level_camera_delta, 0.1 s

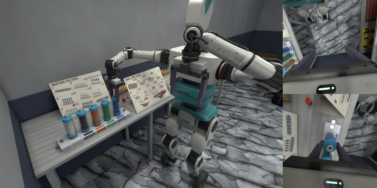R -207 547 937, 0 100 0, 71 0 -70, 56. L 187 330 575, 0 100 0, 66 0 -75, 128. Base. Camera 1516, -1 48 88, 100 2 0

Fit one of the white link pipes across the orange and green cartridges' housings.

R499502501500543500497 L500500500500500500500 B500500500
